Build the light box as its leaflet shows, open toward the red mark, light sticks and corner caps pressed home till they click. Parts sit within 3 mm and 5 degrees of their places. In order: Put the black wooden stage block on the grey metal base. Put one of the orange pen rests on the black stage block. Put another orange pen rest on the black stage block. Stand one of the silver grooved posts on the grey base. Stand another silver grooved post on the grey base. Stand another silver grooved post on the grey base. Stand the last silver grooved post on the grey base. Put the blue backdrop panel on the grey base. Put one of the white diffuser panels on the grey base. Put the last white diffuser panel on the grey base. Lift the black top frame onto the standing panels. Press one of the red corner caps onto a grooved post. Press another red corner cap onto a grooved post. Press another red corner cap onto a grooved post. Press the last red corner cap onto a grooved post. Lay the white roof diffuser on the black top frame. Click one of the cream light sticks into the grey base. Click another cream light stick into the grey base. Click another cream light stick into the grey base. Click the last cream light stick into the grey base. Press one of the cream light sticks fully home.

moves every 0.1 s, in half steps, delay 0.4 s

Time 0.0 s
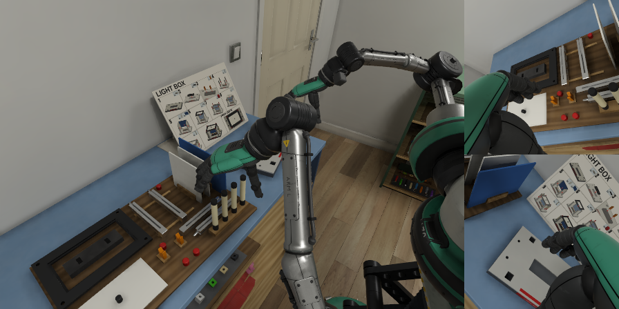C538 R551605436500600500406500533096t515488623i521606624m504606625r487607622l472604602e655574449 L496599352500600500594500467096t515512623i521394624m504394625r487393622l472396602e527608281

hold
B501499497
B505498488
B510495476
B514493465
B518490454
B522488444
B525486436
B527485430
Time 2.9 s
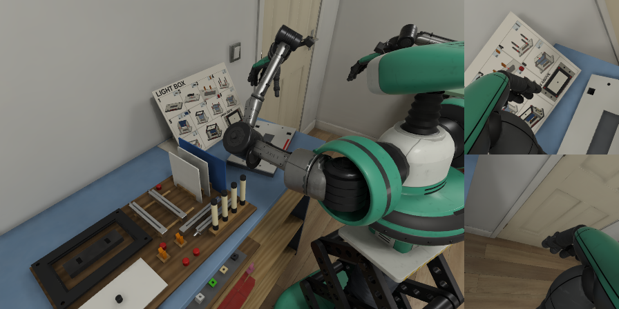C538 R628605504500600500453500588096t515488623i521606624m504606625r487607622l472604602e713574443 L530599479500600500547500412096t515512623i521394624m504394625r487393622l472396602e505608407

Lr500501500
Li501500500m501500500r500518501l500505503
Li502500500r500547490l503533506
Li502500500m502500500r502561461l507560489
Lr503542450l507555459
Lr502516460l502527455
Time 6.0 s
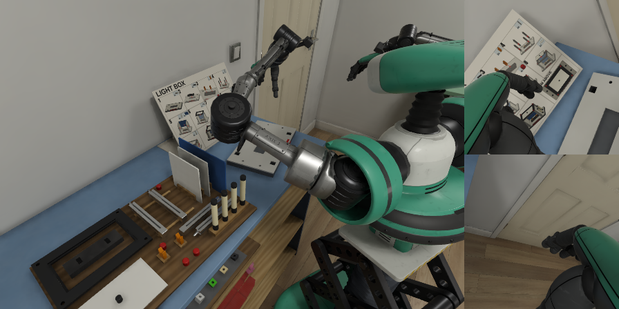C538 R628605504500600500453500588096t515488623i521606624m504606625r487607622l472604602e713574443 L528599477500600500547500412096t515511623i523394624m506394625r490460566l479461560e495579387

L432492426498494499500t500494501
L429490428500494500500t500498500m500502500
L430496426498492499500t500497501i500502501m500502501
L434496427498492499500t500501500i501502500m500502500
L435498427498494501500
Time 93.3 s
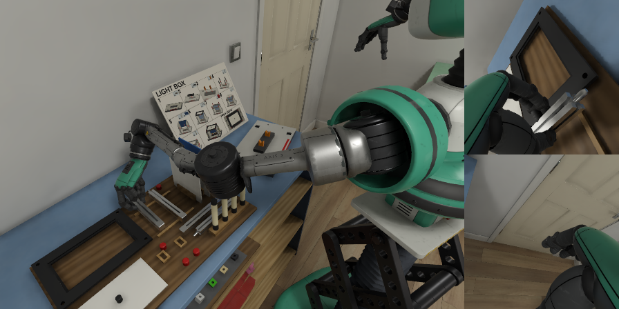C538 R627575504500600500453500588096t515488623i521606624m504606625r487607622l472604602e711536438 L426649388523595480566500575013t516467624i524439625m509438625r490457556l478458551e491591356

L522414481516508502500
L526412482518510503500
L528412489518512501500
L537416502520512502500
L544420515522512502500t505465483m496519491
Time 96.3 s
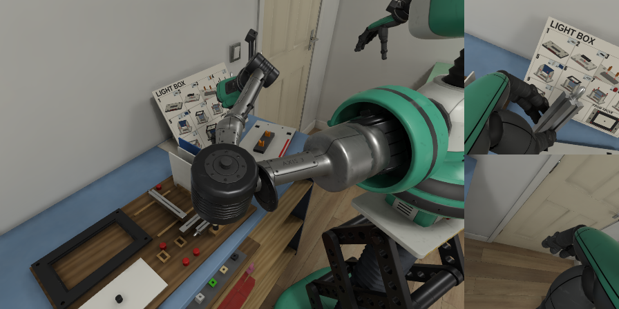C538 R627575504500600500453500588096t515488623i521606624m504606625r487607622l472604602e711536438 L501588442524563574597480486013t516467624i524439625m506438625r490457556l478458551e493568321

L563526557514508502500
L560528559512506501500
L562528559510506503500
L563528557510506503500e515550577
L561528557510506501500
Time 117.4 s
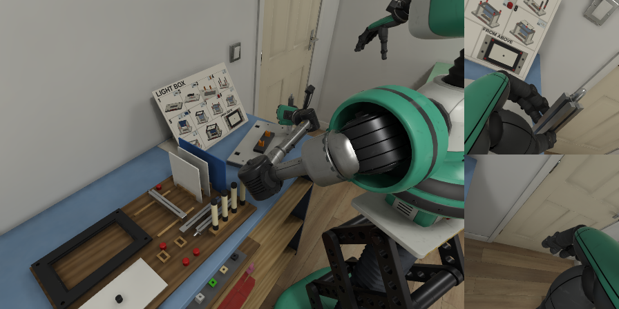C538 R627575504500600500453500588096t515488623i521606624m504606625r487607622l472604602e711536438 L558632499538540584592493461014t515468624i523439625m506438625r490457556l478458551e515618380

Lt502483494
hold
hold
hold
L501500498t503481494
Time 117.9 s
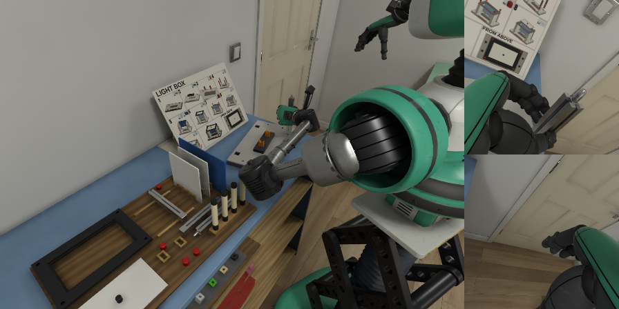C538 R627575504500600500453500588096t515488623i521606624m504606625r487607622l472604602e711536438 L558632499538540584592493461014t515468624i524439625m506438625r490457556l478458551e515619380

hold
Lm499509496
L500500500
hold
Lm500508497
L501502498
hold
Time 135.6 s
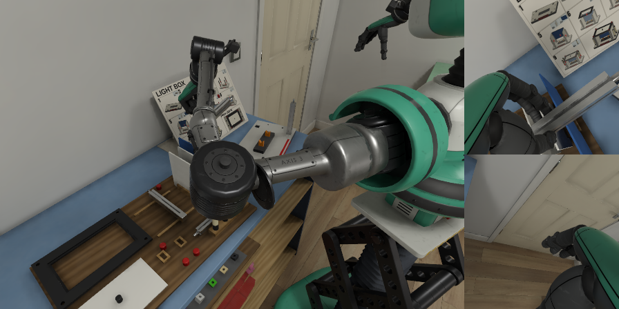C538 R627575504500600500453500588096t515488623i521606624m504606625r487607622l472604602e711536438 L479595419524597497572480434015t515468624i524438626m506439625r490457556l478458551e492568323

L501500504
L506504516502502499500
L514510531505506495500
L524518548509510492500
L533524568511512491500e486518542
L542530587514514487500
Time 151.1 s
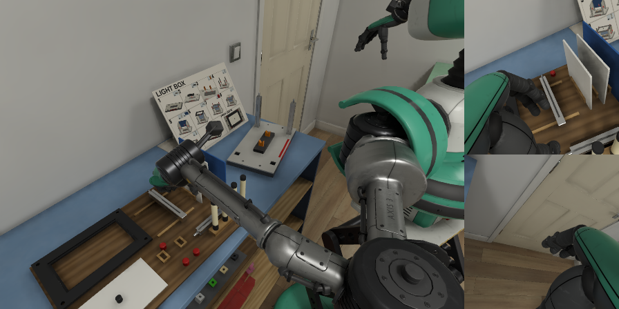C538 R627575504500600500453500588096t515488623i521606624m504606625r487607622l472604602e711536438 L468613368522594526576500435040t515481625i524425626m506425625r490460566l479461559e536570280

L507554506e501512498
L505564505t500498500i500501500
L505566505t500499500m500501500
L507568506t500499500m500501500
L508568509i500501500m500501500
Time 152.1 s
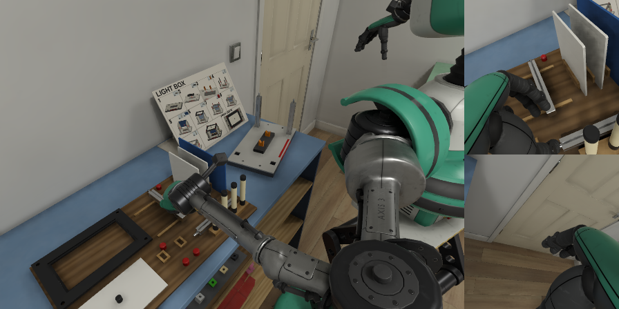C538 R627575504500600500453500588096t515488623i521606624m504606625r487607622l472604602e711535438 L470636370523594526576500434037t515479625i524427626m506427625r490460566l479461559e533572281

L501526502
L499510502
L500502500
hold
hold
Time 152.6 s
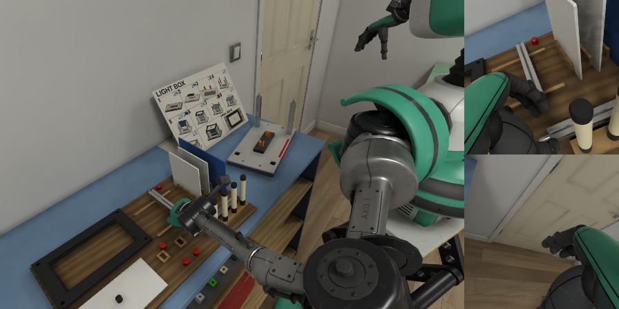C538 R627575504500600500453500588096t515488623i521606624m504606625r487607622l472604602e711536438 L472652371523594526576500435034t515478625i524429626m506428625r490460566l479461559e529574283

hold
L500502500
L502508501t500499500i500501500
L504518501t500495499i500503500m500502500r500500499
L505528504t500499500i500501500r500499500
L504528507r500499500
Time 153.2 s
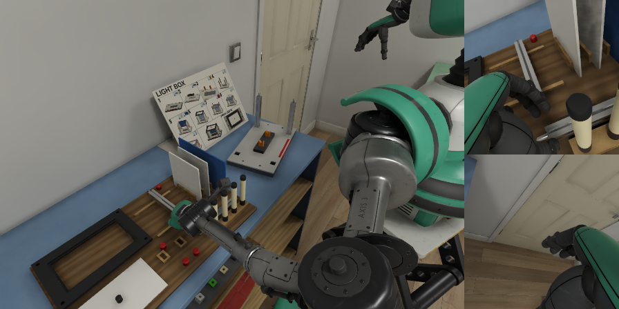C538 R627575504500600500453500588096t515488623i521606624m504606625r487607622l472604602e711536438 L472653371522594526576500435034t515478625i524429626m506428625r490460566l479461559e528574283

L504524507r500500501
L505514505e498508501
L503506503
hold
Lr500500499
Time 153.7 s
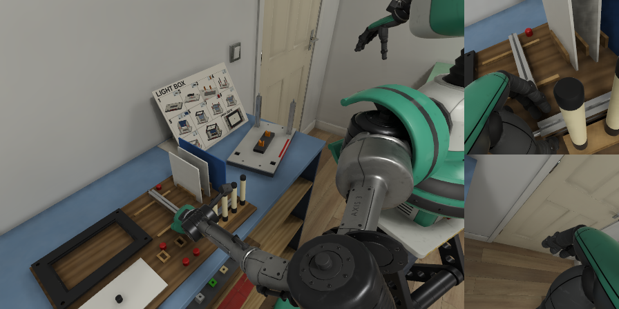C538 R627575504500600500453500588096t515488623i521606624m504606625r487607622l472604602e711536438 L473659372523594526576500435031t515476625i524430626m506430625r490459566l479461559e526575285

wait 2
Lt500493500i500506500m500505500
Lt500489500i500511500m500511500
Lt500493498i500504499m500503499
Lt500499500i500502500m500501500
Lt500492498i499505499m500504499
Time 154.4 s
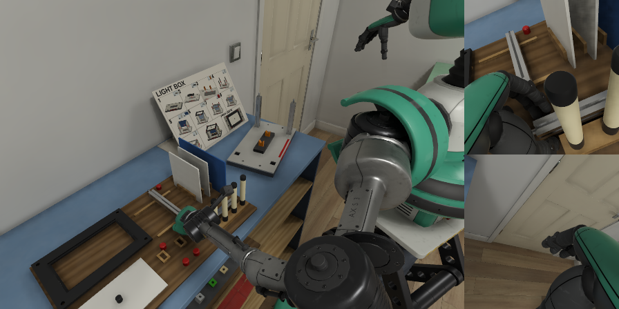C538 R627575504500600500453500588096t515488623i521606624m504606625r487607622l472604602e711536438 L473661373522594526576500435031t515476625i524430626m506430625r490460566l479461559e525576285

Lt501483495i498511497m500509497r500500497l500500498
Lt502474490i498514495m499513495
Lr500500497l500500497
Lr500500497
Lm500511495r500500497l501500498
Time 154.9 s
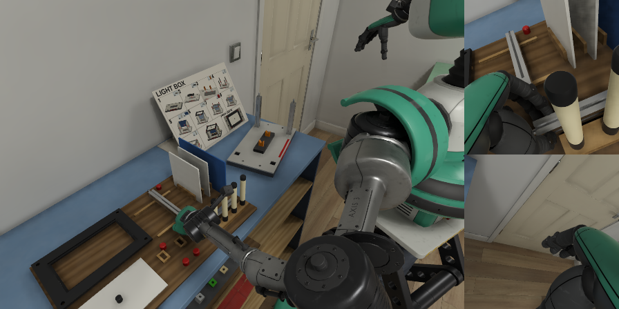C538 R627575504500600500453500588096t515488623i521606624m504606625r487607622l472604602e711536438 L473661373522594526576500435016t515469624i524438626m506437625r490460566l479461559e525576285

Lr500500497l501499498
hold
Lr500499497l500500498
hold
L500498500t503476491l500500498
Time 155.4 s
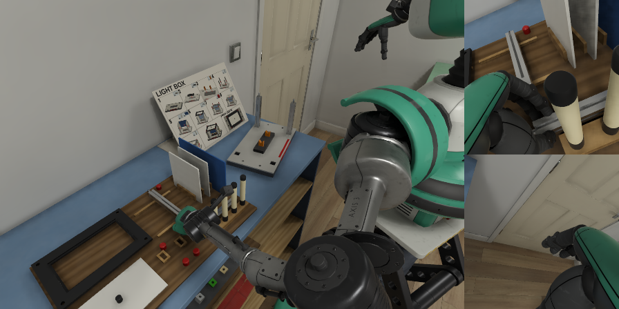C538 R627575504500600500453500588096t515488623i521606624m504606625r487607622l472604602e711536438 L473661373522594526576500435014t515467624i524438625m506438625r490460560l479460555e525576285

L500492500497500503500
L501482498491500508500r499499499l500499499
L501472498486502513500
L500464500481502515500
L499458498478500519500r500499499l500499499
L497456497478500519500
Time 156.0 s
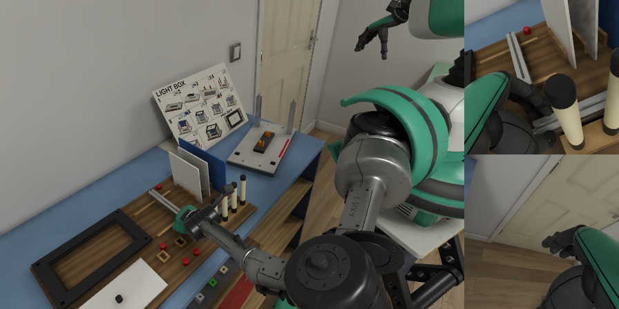C538 R627575504500600500453500588096t515488623i521606624m504606625r487607622l472604602e711536438 L473660373521595524576500435014t515468624i524438625m506438625r490459557l479460552e525575285

L497458497478500519500
L497462497478500519500
L496464499478500519500
L496466499479500517500
L497466497479500517500
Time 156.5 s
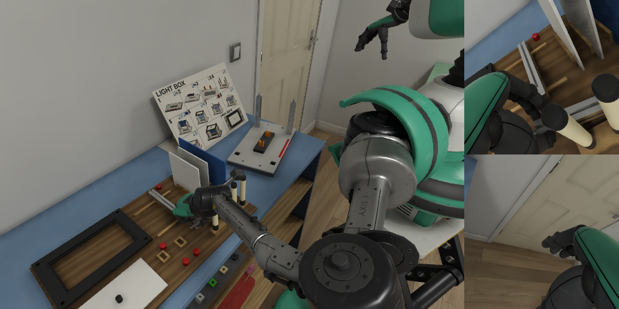C538 R627575504500600500453500588096t515488623i521606624m504606625r487607622l472604602e711536438 L472650371506600506575500434014t515468624i524438625m506438625r490458556l478458551e528573283

L497466497478500519500
L497464497478500519500e488500507
L498464499478500519500
L498468499480500517500
L499472498484500514500
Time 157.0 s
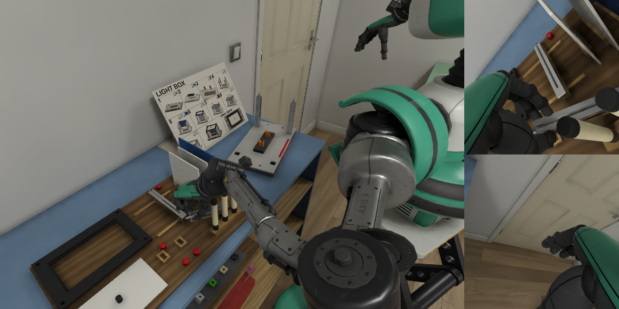C538 R627575504500600500453500588096t515488623i521606624m504606625r487607622l472604602e711536438 L471640370488598486576500435014t515468624i524438625m506438625r490458556l478458551e527571284

L499482498489500509500
L501490498495500505500
L502496501
hold
hold
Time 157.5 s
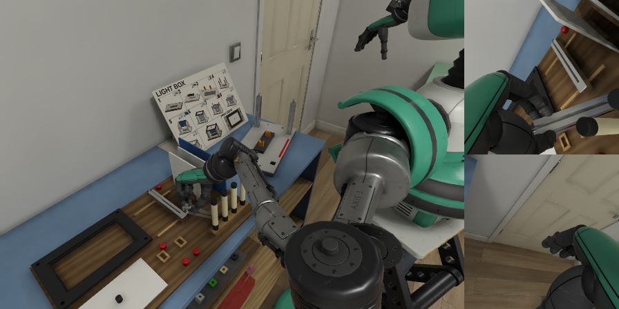C538 R627575504500600500453500588096t515488623i521606624m504606625r487607622l472604602e711536438 L469632369474592470576500435014t515468624i524438625m506439625r490458556l478458551e523571286

hold
L499498504 B499500500
L496498507 B497500500
L495498509 B494500500
L493498510500500500500 B492500500
L492498514 B490500500
L490498520 B489500500
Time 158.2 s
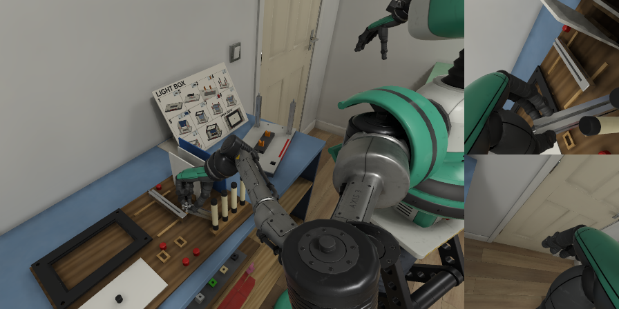C538 R627575504500600500453500588096t515488623i521606624m504606625r487607622l472604602e711536438 L469631369473591468576500435014t515468624i524438625m506439625r490458556l478458551e522570286

L489498524 B487500500
L486498527 B486500500
L486498527 B485500500
L486498527 B484500499
L486500527 B484500499
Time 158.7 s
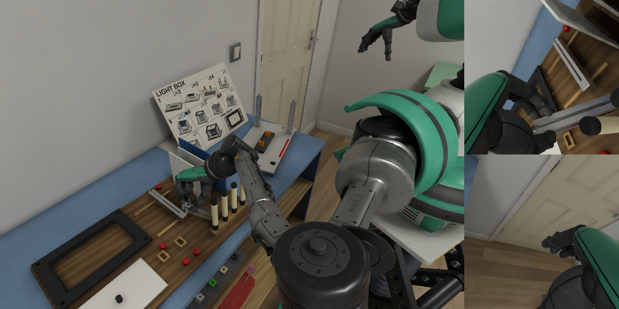C538 R630575500500600500453500588096t515488623i521606624m504606625r487607622l472604602e713536434 L469631369473591468576500435014t515468624i524438625m506439625r490458556l478458551e519571286

L487498525 B484500500
L487498525 B485500500
L488498526 B486500500
L489500524 B488500500
L490500522 B489500500
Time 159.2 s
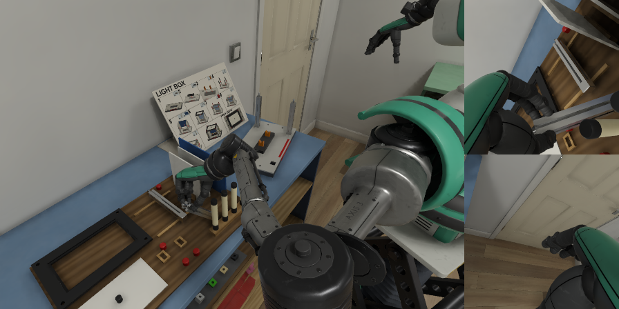C538 R634575493500600500453500588096t515488623i521606624m504606625r487607622l472604602e717536427 L469631369473591468576500434014t515468624i524438625m506439625r490458556l478458551e515571285

L491498518 B490500500
L494498513 B492500500
L496498507 B495500500
L496498505
hold
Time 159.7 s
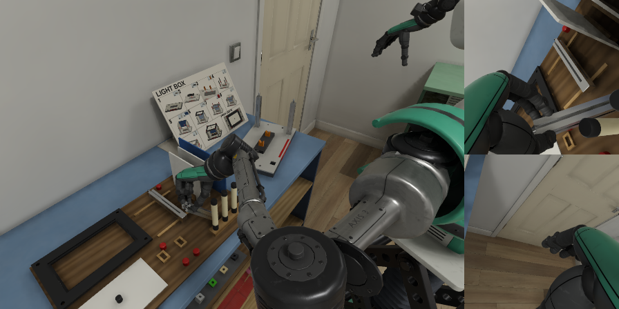C538 R637575487500600500453500588096t515488623i521606624m504606625r487607622l472604602e721536421 L469631369473591468576500435014t515468624i524438625m506439625r490458556l478458551e513571285

hold
hold
hold
hold
hold
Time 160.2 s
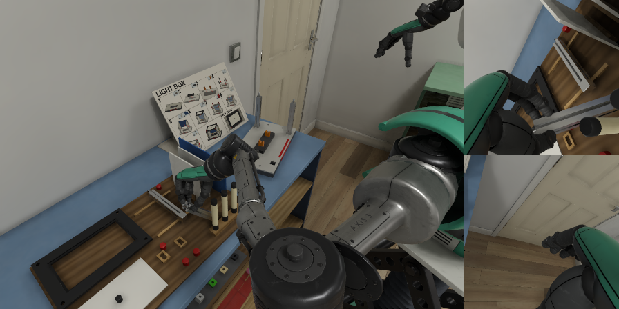C538 R638575484500600500453500588096t515488623i521606624m504606625r487607622l472604602e722536418 L469631369472591468576500435014t515468624i524438625m506439625r490458556l478458551e513571285

L499498502498500501500
L503494505492498506500
L504490509487498509500
L506488514484500512500
L506488516481500515500
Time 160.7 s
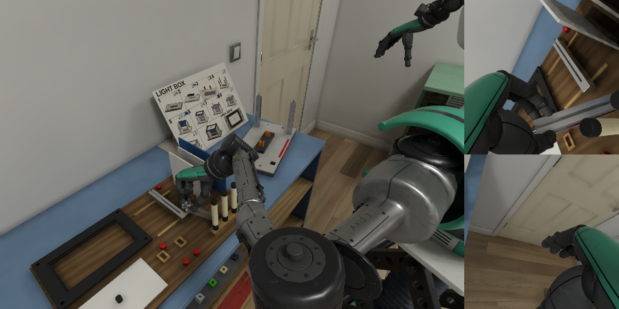C538 R638575485500600500453500588096t515488623i521606624m504606625r487607622l472604602e722536418 L469631369472591468576500435014t515468624i524438625m506439625r490458556l478458551e513571285

L507490519479502517500
L507490519478506519500
L507492521480508517500
L508494523482510518500
L507496525482510518500
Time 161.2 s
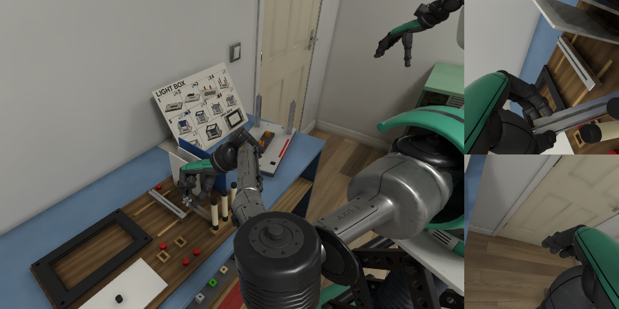C538 R638575485500600500453500588096t515488623i521606624m504606625r487607622l472604602e722536418 L470629371464583458576499435014t515468624i524438625m506439625r490458556l478458551e508571292

L509498526482512518500
L513498527482514518500
L516498525484514518500
L515498521487512517500
L513500518490508514500
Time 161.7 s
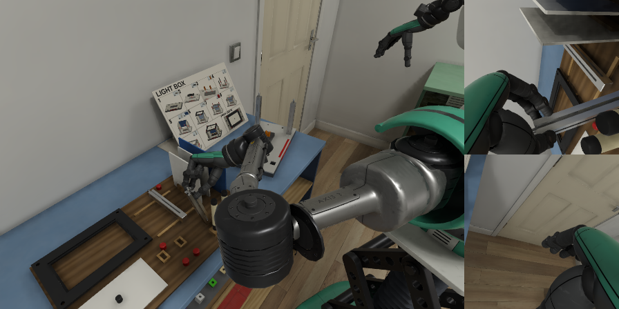C538 R638575485500600500453500588096t515488623i521606624m504606625r487607622l472604602e722536418 L471627377448567447571500430014t515468624i524438625m506439625r490458556l478458551e503572303

L507500510493506509500
L503500505
hold
L500498500498500499500
L500498500
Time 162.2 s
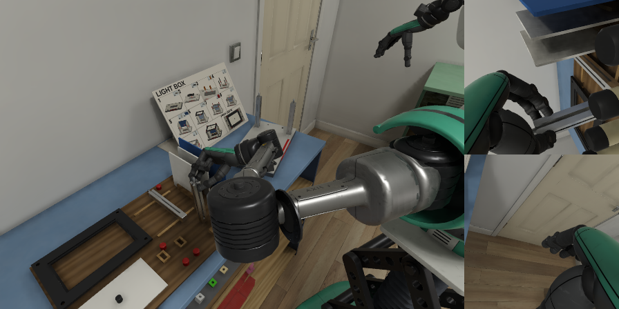C538 R638575485500600500453500588096t515488623i521606624m504606625r487607622l472604602e722536418 L474626383433551446563500422014t515468624i524438625m506439625r490458556l478458551e500575312

L500498500500500500500
hold
L500496500
L501492502
L501476502500502500500
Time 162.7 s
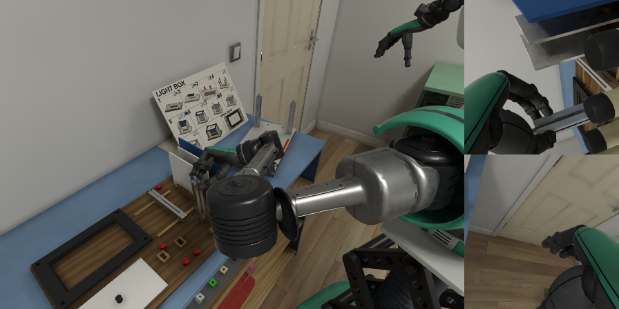C538 R638575485500600500453500588096t515488623i521606624m504606625r487607622l472604602e722536418 L474626383432549446562500422014t515468624i524438625m506439625r490458556l478458551e500575313

L499458502499504502500
L497442503499504502500
L492432506499504502500
L487426509498508501500
L480422511498512501500
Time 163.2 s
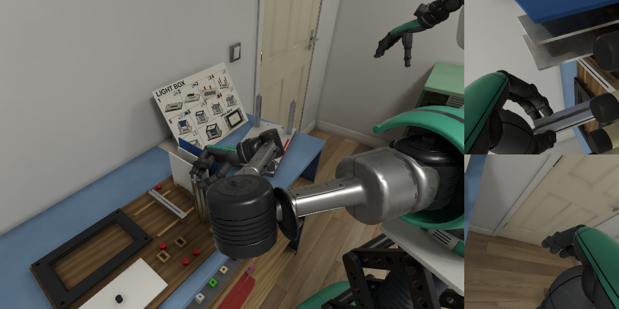C538 R638575485500600500453500588096t515488623i521606624m504606625r487607622l472604602e722536418 L474624384431549446562500421014t515468624i524438625m506439625r490458556l478458551e500575312

L473420513500514500500
L469420514500516500500
L469418514500516500500
L472420519502518501500
L484436533502520501500
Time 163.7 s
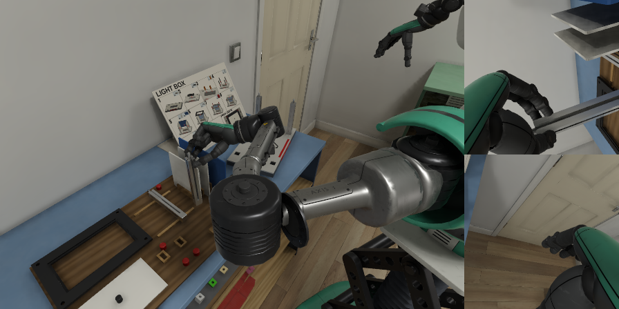C538 R638575485500600500453500588096t515488623i521606624m504606625r487607622l472604602e722536418 L471606386427547450556500417014t515468624i524438625m506439625r490458556l478458551e501572308

L500454550499524502500
L517472565499528502500
L527484574500530500500
Re500500500 L531490580500530500500e490488537
L533490582502532501500
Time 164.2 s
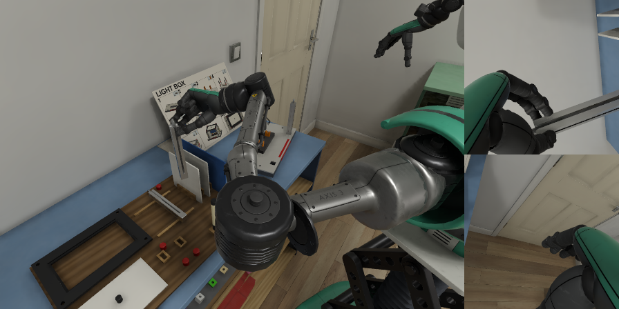C538 R638575485500600500453500588096t515488623i521606624m504606625r487607622l472604602e722536418 L463586392420548463542500409014t515468624i524438625m506439625r490458556l478458551e502569305

L533488580502532501500
L536494579500530500500
L542500579500528500500
L547506576500528500500
L552508571502526501500
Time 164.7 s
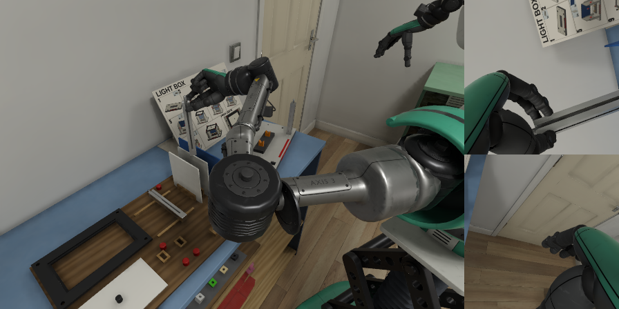C538 R638575485500600500453500588096t515488623i521606624m504606625r487607622l472604602e722536418 L470581413413547485516500401014t515468624i524438625m506439625r490458556l478458551e499567314

L557510568502524501500
L560510567500524500500e499494548
L558510566500524500500
L556510566502524501500
L554512565500524500500
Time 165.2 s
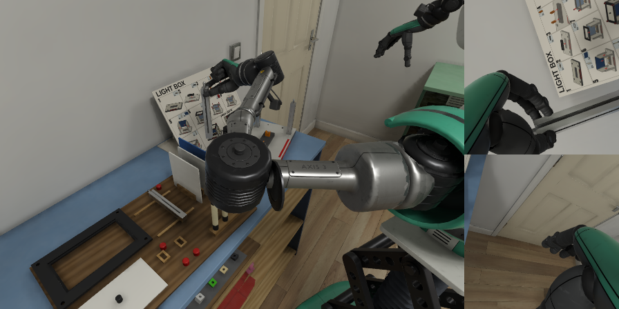C538 R638575485500600500453500588096t515488623i521606624m504606625r487607622l472604602e722536418 L481581434412547508491500400014t515468624i524438625m506439625r490458556l478458551e498566326

L551512562500522500500t503477491m499512494r500499500
L546518557501520498500
L532534540502514499500e505506526
L518550524502508501500
L507562510500504500500
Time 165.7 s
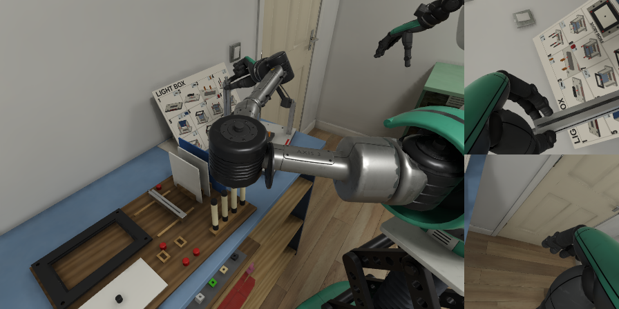C538 R638575485500600500453500588096t515488623i521606624m504606625r487607622l472604602e722536418 L497585453416547526470499405014t515468624i524438625m506439625r490458556l478458551e498566340

L503570503
L502568501
L502566501
L500560500
L498550499
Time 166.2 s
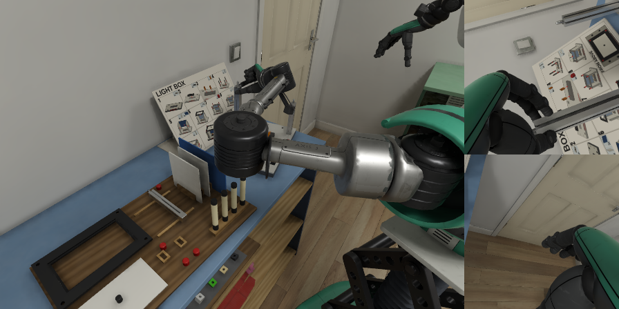C538 R638575485500600500453500588096t515488623i521606624m504606625r487607622l472604602e722536418 L505595463419547535460500409014t516468624i524438625m506439624r490457556l478458551e500569347

L500532500
L501514498
L501502498
hold
Lt501476491i498513495m500511495
